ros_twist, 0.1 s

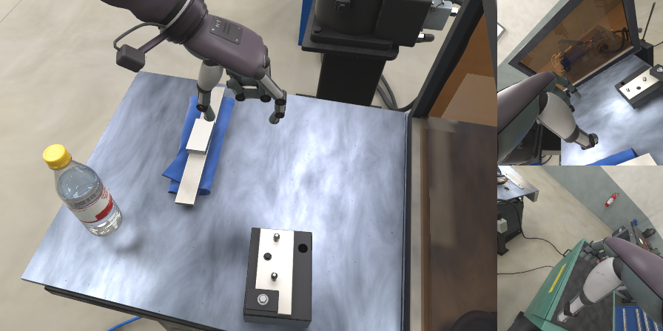R 475 -327 465, 0 0 -100, 100 0 0, 114, tips 15 -24 137, 21 109 141, 4 109 141, -13 110 136, -28 111 118. L 409 612 209, 7 0 -100, -99 -10 -7, 53, tips 15 6 140, 15 -89 141, 7 -35 80, -9 -32 70, -22 -32 62. Camera 518 250 639, -15 54 -83, 97 23 -2

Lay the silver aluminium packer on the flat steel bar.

finished: true
